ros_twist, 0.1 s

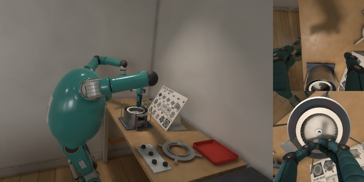R 419 -13 165, -1 0 -100, 51 86 0, 6, tips 0 -15 145, 12 8 147, -12 9 147. L 377 300 217, 0 1 -100, 100 -1 0, 126, tips 0 75 146, 12 -75 146, -12 -74 147. Base. Camera -115 -1180 615, 39 89 -25, 92 -38 8

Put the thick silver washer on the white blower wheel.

right_twist: {linear: {x: 0.000, y: 0.025, z: -0.073}, angular: {x: -0.02, y: -0.02, z: 0.06}}
right_gripper: {position: 0.000}
right_thumb: {thumb_x: 0.000, thumb_y: 0.000, thumb_z: 0.000}
right_index: {index_x: 0.000, index_y: 0.000, index_z: 0.000}
right_middle: {middle_x: 0.000, middle_y: 0.000, middle_z: 0.000}
left_twist: {linear: {x: 0.000, y: 0.000, z: 0.000}, angular: {x: 0.00, y: 0.00, z: 0.00}}
left_gripper: {position: 0.126}
left_thumb: {thumb_x: 0.000, thumb_y: 0.000, thumb_z: 0.000}
left_index: {index_x: 0.000, index_y: 0.000, index_z: 0.000}
left_middle: {middle_x: 0.000, middle_y: 0.000, middle_z: 0.000}
cmd_vel: {linear: {x: 0.000, y: 0.000}, angular: {z: 0.00}}
